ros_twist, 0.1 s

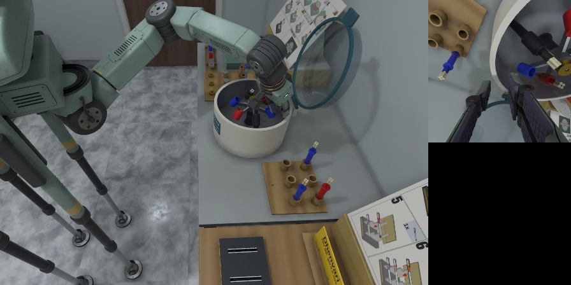R 788 -174 209, 44 10 -89, -21 98 1, 28. Base. Camera 373 -624 732, 25 59 -77, 92 -38 1

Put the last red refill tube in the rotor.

twist: {linear: {x: 0.012, y: -0.221, z: -0.024}, angular: {x: -0.03, y: -0.03, z: -0.04}}
gripper: {position: 0.028}
cmd_vel: {linear: {x: 0.000, y: 0.000}, angular: {z: 0.00}}
